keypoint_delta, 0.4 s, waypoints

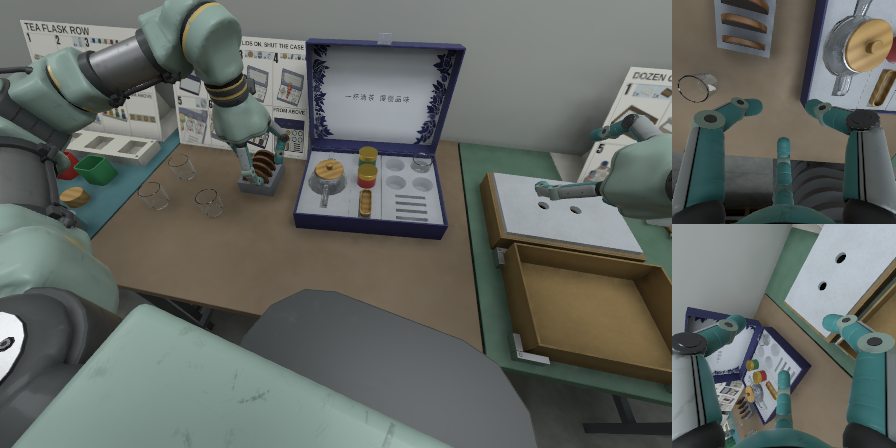R 376 271 301, 16 63 76, -16 78 -61, 95, tips 0 -56 147, 49 28 147, -48 28 147. L -153 356 422, 8 99 8, 87 -11 48, 56, tips 0 36 146, 31 -18 147, -31 -19 146. Base. Head 22 52. Camera 520, 0 79 61, 100 0 0

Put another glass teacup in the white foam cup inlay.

R500500500500496503499503497t500500501i500500500m500500500 L355520516488506487491497500i500501500m499500501 B500500500 E501500
